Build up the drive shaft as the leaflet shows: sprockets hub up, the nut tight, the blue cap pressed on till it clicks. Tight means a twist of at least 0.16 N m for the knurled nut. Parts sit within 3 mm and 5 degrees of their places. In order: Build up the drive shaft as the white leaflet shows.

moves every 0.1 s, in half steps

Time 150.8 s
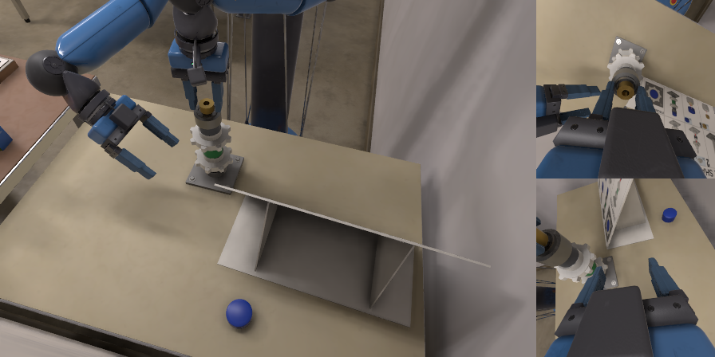C556 R457629346571565473464500407079e452578432 L477614369500600500600500503040e537570419

L500500500500392500500
L500500500500392500500
L501500502500392500500
L501500502500392500500
L500498500500394500500
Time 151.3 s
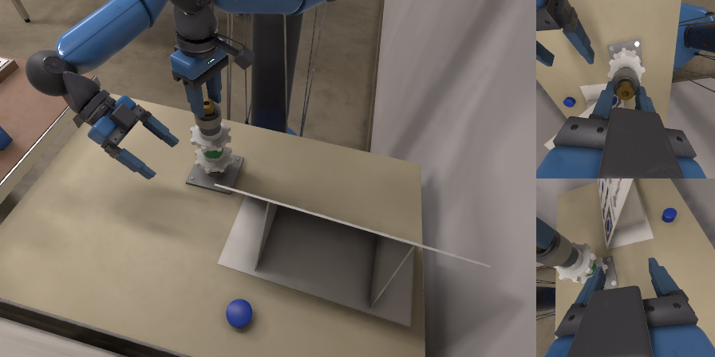C556 R457629346571565473464500407079e452578432 L477614369500600500549500587040e538570419

L500498500500392500500
L500500500500392500500
L501500502502392499500
L501500502502392499500
L500500500500392500500
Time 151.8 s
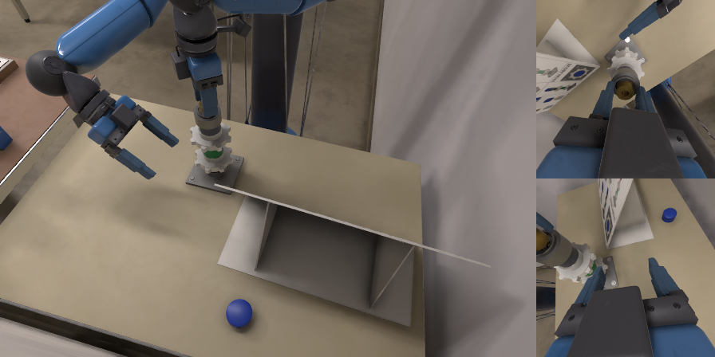C556 R457629346571565473464500407079e452578432 L477614369500600500450500586040e537570419

L500500500500394500500
L500498500500392500500
L500498500500392500500
L500500500500392500500
L500500500500392500500
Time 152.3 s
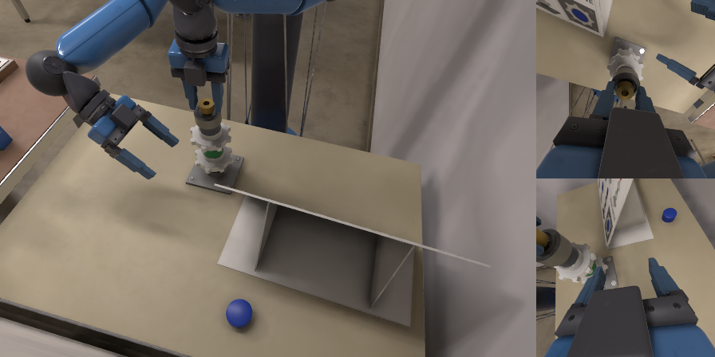C556 R457629346571565473464500407079e452578432 L477614369500600500400500501040e537570419

L500500500500392500500
L501500502500392500500
L501500502500392500500
L500498500500392500500
L500498500500394500496
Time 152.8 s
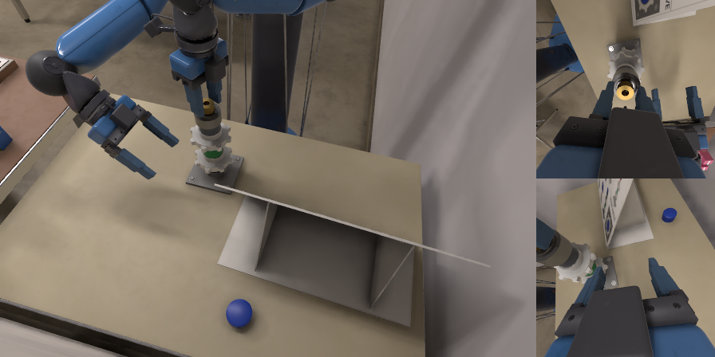C556 R457629346571565473464500407079e452578432 L477614369500600500448500414040e537570419

L500500500500394500500
L501500502499392498500
L501500502499392498500
L500500500498400501500
L502500499498438501500
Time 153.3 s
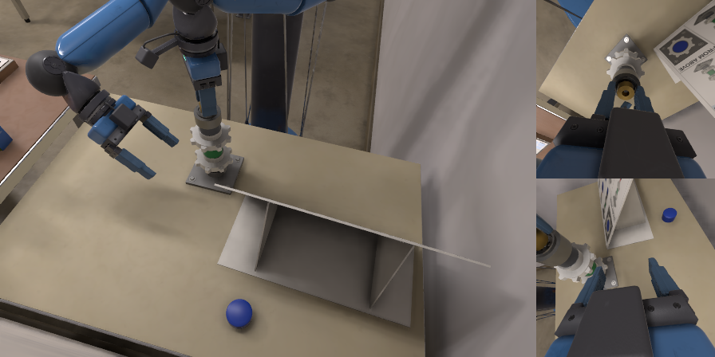C556 R457629346571565473464500407079e452578432 L477614369500600500540500409036e537570419

L502498499500478500500
hold
L500500500500502500480
L500500500500502500500
hold
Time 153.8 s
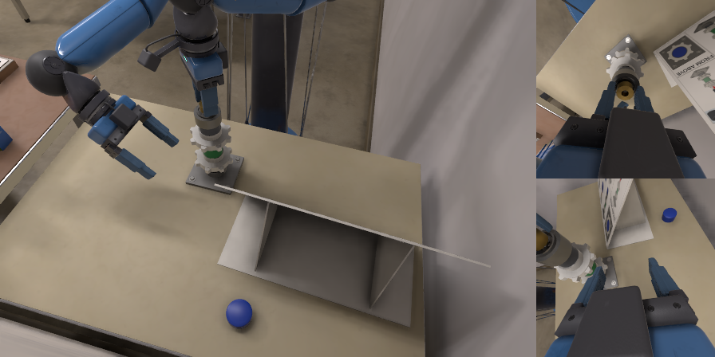C556 R457629346571565473464500407079e452578432 L478614369500600500544500410036e538570419

hold
hold
L500500500
L500500500500508500500
L500500500500546500500
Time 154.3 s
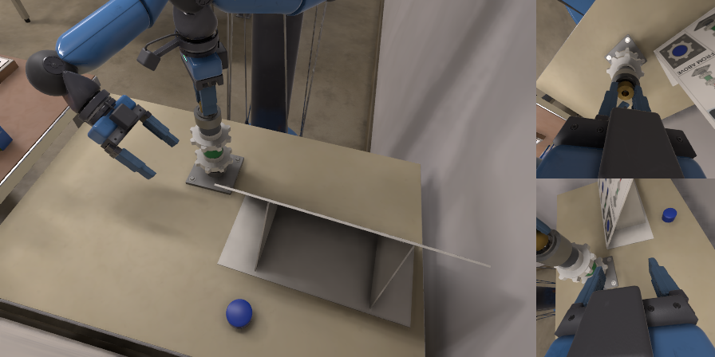C556 R457629346571565473464500407079e452578432 L477614369500600500537500407028e537570419

L500500500500586500500
L500500500500604500500
L500500500500606500500
L500500500500608500500
L500500500500608500500
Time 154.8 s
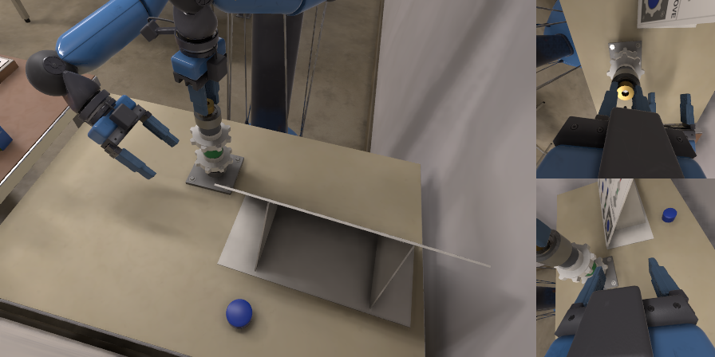C556 R457629346571565473464500407079e452578432 L477614369500600500443500418028e538570419

L500500500500608500500
L500500500500608500500
L500500500500608500500
L500500500500608500500
L500500500500608500500
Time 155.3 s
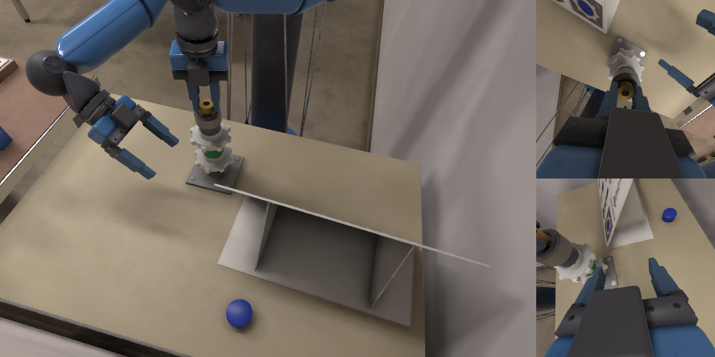C556 R457629346571565473464500407079e452578432 L477614369500600500400500508028e538570419

L500500500500608500500
L501500502500608500500
L501500502500608500500
L501500502500608500500
L500500500500608500500
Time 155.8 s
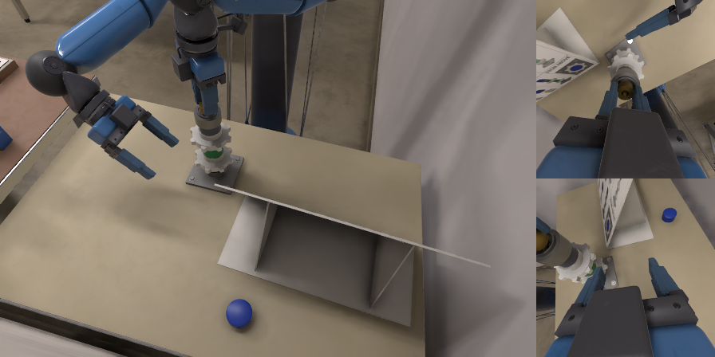C556 R457629346571565473464500407079e452578432 L477614369500600500456500590028e538570419

L500500500500608500500
L500500500500608500500
L500500500499608498500
L500500500500608500500
L500500500500608500500
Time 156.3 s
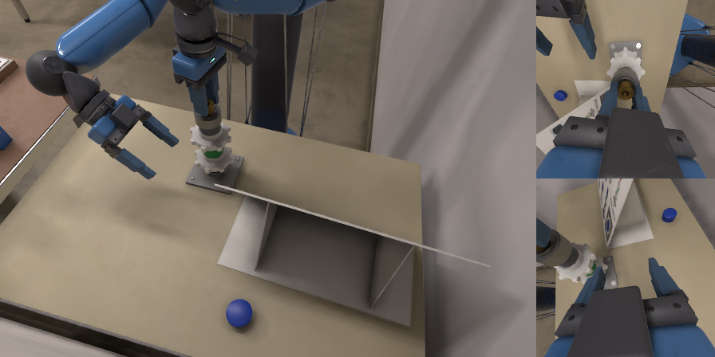C556 R457629346571565473464500407079e452578432 L477614369500600500555500584028e538570419

L500500500500608500500
L500500500500606500500
L500500500500608500500
L500500500500608500500
L500500500500608500500
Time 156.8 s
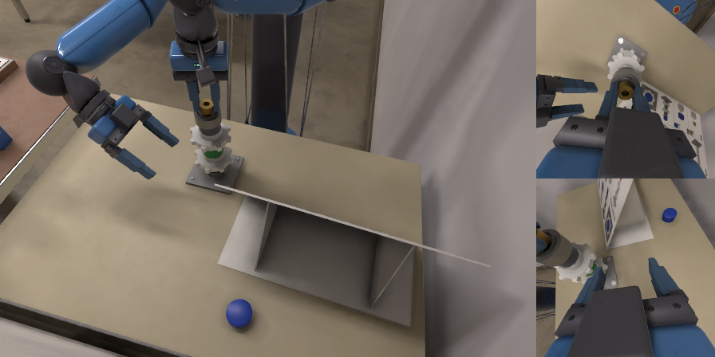C556 R457629346571565473464500407079e452578432 L477614369500600500600500496028e538570419

L500500500500608500500
L500500500500600500500
L500500500500562500500
hold
hold
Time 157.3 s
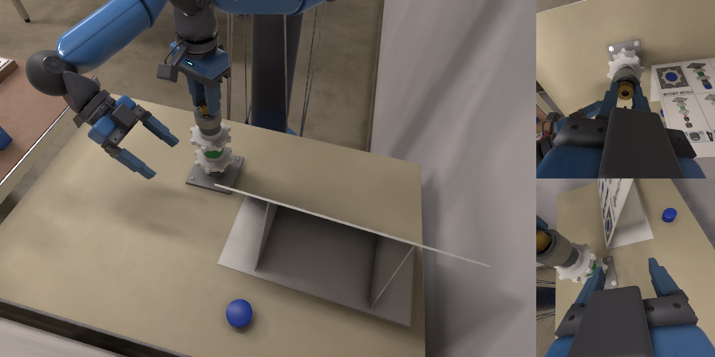C556 R457629346571565473464500407079e452578432 L477614369500600500581500441028e538570419

L500500500500500500500
L500500500500500500512
hold
hold
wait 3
L500498500500494500500
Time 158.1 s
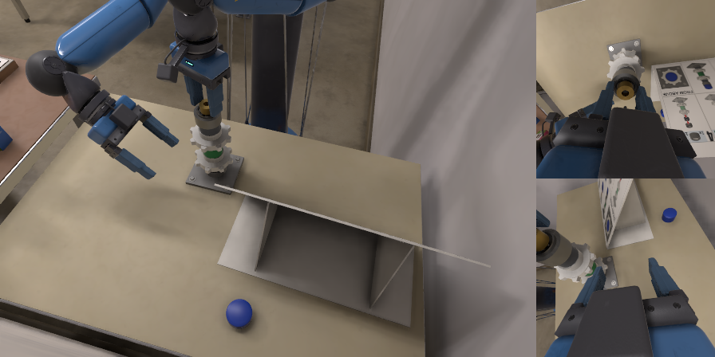C556 R457629346571565473464500407079e452578432 L477614369500600500581500442040e538570419

L501498502500454500500
L501500502500414500500
L500500500500396500500
L500500500500392500500
L500500500500392500500
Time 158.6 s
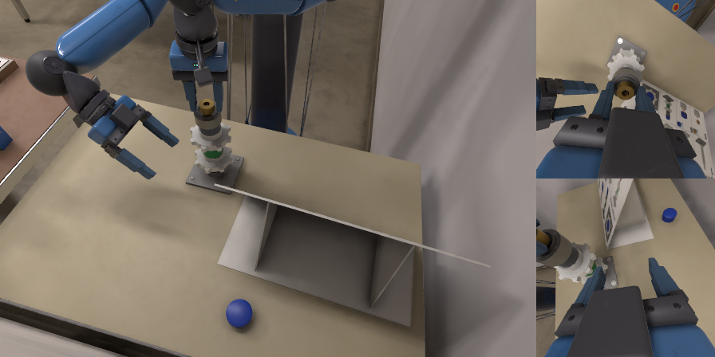C556 R457629346571565473464500407079e452578432 L477614369500600500600500503040e538570419

L500500500500392500500
L500500500500392500500
L501498502500392500500
L501498502500392500500
L500500500500392500500
